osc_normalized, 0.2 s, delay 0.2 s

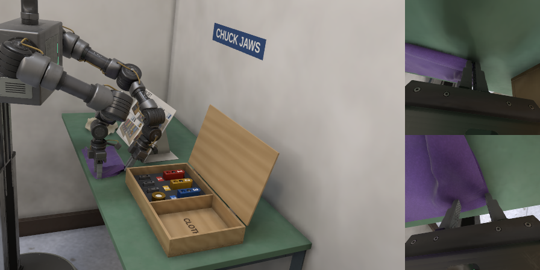R 321 10 14, 0 1 -100, 35 -94 -1, 50. L 444 65 17, -48 -13 -86, 34 -94 -5, 4. Base. Camera 548 -1688 880, 12 93 -35, 99 -8 12

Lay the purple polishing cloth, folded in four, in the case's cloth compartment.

[0.002, -0.011, 0.036, 0.000, 0.000, 0.000, 0.09, 0.000, 0.000, 0.000, 0.000, 0.000, 0.000, 0.90, 0.000, 0.000, 0.000]
